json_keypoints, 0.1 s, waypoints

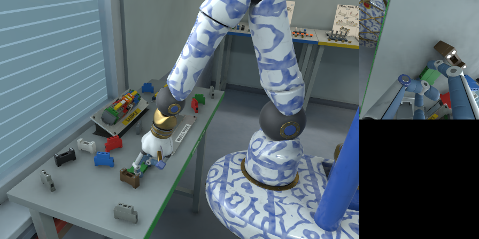R 402 51 13, 25 -3 -97, 96 -13 26, 41, tips 0 28 103, 25 14 148, -25 14 148. Base. Camera 185 648 551, 19 -85 -49, -97 -23 4
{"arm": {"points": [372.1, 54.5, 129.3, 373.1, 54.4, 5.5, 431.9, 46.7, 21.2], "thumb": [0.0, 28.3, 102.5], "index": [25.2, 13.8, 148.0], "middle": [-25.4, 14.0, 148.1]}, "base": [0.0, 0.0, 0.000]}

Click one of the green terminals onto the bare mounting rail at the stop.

{"arm": {"points": [372.0, 54.4, 128.9, 380.1, 53.4, 6.9, 424.5, 47.6, 18.7], "thumb": [0.0, 28.1, 102.7], "index": [19.7, 11.7, 146.8], "middle": [-19.9, 11.8, 146.8]}, "base": [0.1, 0.2, 0.000]}
